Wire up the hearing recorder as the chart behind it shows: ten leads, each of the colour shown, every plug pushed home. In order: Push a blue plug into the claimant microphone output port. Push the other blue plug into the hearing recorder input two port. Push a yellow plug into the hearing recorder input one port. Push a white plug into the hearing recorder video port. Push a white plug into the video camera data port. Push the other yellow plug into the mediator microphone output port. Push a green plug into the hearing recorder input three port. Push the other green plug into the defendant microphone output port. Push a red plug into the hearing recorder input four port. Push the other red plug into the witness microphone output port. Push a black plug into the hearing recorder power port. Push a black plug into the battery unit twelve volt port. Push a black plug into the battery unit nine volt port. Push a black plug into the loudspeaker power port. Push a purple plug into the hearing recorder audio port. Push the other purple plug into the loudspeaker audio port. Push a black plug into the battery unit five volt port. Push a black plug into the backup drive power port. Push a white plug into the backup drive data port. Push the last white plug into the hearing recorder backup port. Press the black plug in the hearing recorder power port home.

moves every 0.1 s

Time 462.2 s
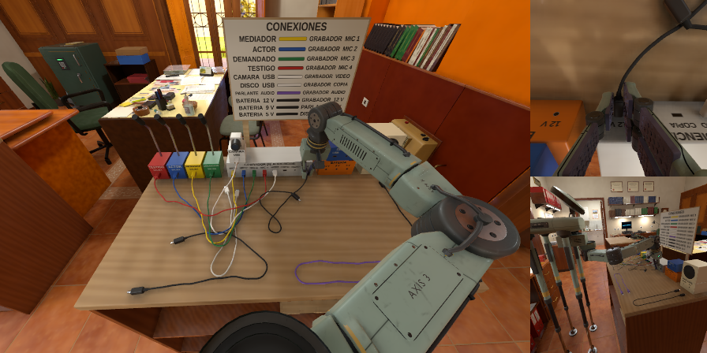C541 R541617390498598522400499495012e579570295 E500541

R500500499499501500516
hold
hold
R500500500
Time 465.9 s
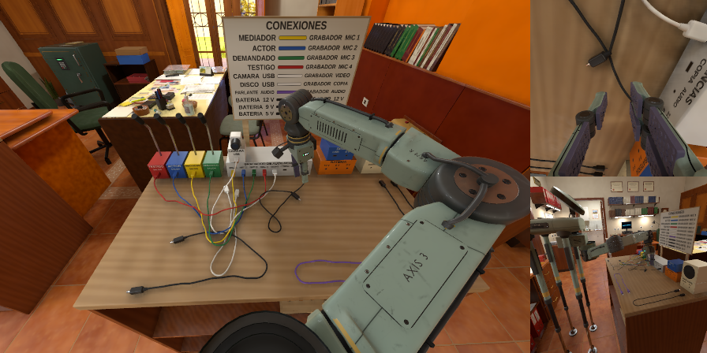C541 R533609376520598506476499597028e572553298 E500541

R495501496500519500500
R496501496500518500500
R496502496500518500500
R496502495500518500500e496496504
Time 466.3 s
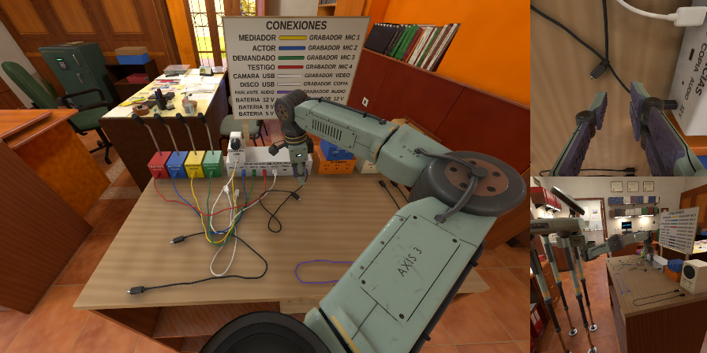C541 R531609374521598500503499600028e570552300 E500541

R496502495500518500500
R496501496500518500500
R496502496499518500500
R496502496499519500500
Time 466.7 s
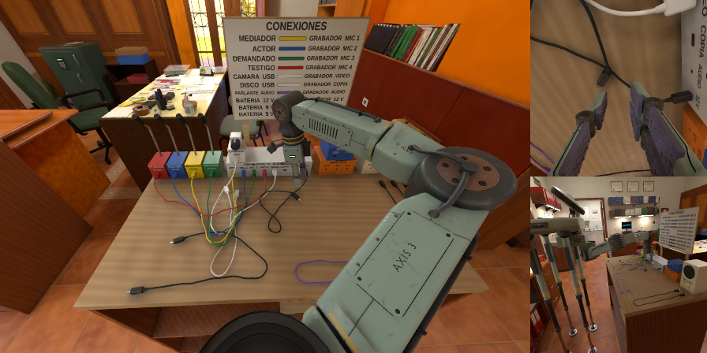C541 R530610373520598494529500596028e569551301 E500541

R495502495500519500500e497497502
R495501496500519500500
R495501496500518501500
R496501496500518501500
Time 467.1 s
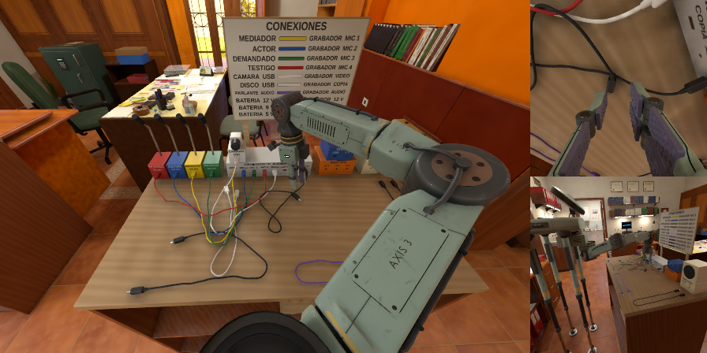C541 R528611371517598489554500584028e567551303 E500541

R496501496500517500500
R497501497500515500500e498496500
R497502497500512500500e494485498
R498501497500509500500e489474495
